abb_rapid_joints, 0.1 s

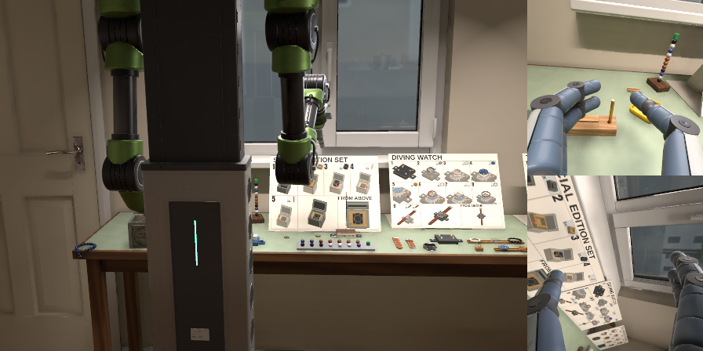R joints 11 0 135 0 -106 0, 563 -316 411, 91 -18 -36, 35 -7 93, 126, tips 0 -75 146, 12 74 147, -12 74 147. L joints -6 -16 75 119 -42 -36, 504 117 109, 99 -5 -14, -5 -100 0, 36, tips 0 27 145, 12 -26 147, -12 -26 146. Torso joints 728. Base. Camera -1407 -275 656, 97 9 -21, 9 -100 -2
T_ROB_R: MoveAbsJ [11.1,-0.1,134.7,0.0,-105.7,0.4], vmax, fine, tool0;
T_ROB_R: g_MoveTo 126.1;
T_ROB_R: Set_thumb [0.0,-74.9,145.6];
T_ROB_R: Set_index [11.5,73.7,146.7];
T_ROB_R: Set_middle [-11.5,73.7,146.7];
T_ROB_L: MoveAbsJ [-6.5,-15.9,74.8,118.8,-42.4,-36.0], vmax, fine, tool0;
T_ROB_L: g_MoveTo 36.0;
T_ROB_L: Set_thumb [0.0,27.4,145.2];
T_ROB_L: Set_index [11.5,-25.8,146.5];
T_ROB_L: Set_middle [-11.5,-25.6,146.3];
Set_torso [728.3];
Set_base [0.0,0.0,0.0];

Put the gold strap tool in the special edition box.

T_ROB_R: Set_index [11.5,73.6,146.8];
T_ROB_R: Set_middle [-11.5,73.6,146.7];
T_ROB_L: MoveAbsJ [-6.5,-14.4,72.1,119.1,-42.4,-37.0], vmax, fine, tool0;
T_ROB_L: g_MoveTo 27.7;
T_ROB_L: Set_thumb [0.0,23.4,145.2];
T_ROB_L: Set_index [11.5,-20.8,146.5];
T_ROB_L: Set_middle [-11.5,-21.6,146.3];
Set_base [0.1,0.0,0.0];
